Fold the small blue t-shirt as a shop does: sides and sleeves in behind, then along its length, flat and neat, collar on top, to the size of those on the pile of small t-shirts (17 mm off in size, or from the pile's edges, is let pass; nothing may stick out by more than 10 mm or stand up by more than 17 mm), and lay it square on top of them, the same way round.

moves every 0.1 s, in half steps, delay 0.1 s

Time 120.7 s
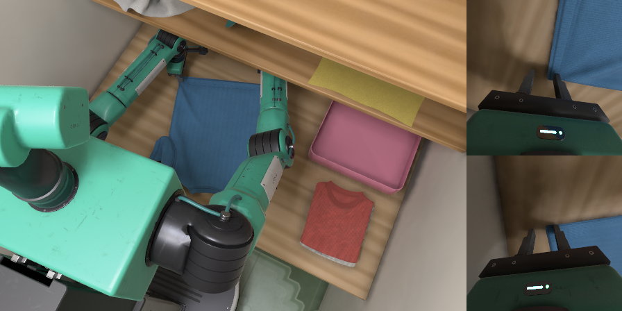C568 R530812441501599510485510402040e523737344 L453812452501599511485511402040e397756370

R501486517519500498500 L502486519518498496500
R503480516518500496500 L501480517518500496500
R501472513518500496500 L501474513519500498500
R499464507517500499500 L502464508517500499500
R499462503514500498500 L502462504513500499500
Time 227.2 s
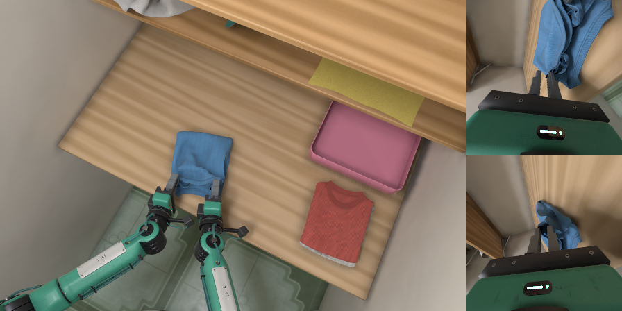C568 R485801346506533594495594467014e504758207 L454800352521534592495594466014e367768248

R499498494 L499498494
R498498490500500500503 L498496492502500499503
R497496484 L497496484
R496494478 L495494476498500501500
R494490469494500501497 L495492467492500502500
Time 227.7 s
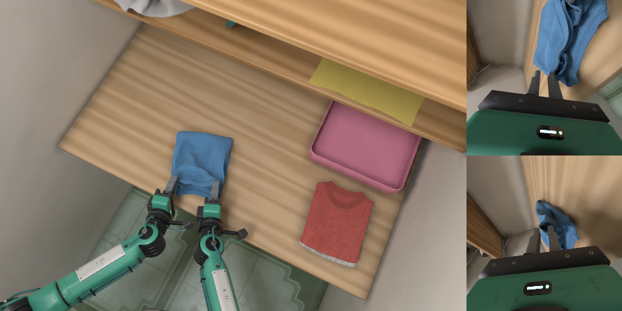C568 R485801343506534594495594467017e506759204 L453800349520535592495594466017e366768246

R494488463486502502500 L496488462486500502500
R495484461478500504500 L494484463479500503500
R494482463476500505500 L494480468478500504500
R496488478484500503500 L497486479484500503500
L498494490
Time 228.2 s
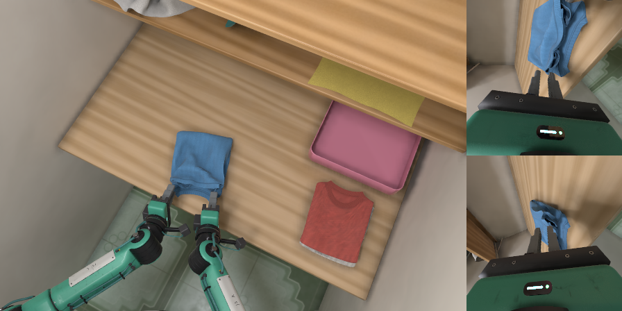C568 R484797334506549587492587452014e519753203 L452796341520549585493587451017e364769242

R499498498
R499498498499500498503
hold
hold
R500492504488498503500 L500494504490500502500
